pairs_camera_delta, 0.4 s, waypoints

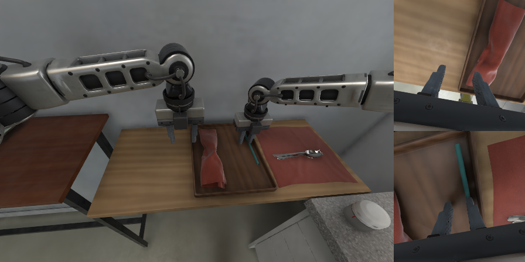R 185 35 560, 0 71 70, 100 -6 5, 26. L -40 20 425, 0 71 71, 100 -5 5, 50. Base. Head -5 45. Camera 445, 0 -71 -71

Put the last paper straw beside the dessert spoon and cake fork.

R: position x=+10 y=-1 z=-4 rotation rx=+0.0 ry=-0.1 rz=+0.1 | L: position x=+0 y=+0 z=+0 | base forward=+0 left=+0 turn_left=+0.0
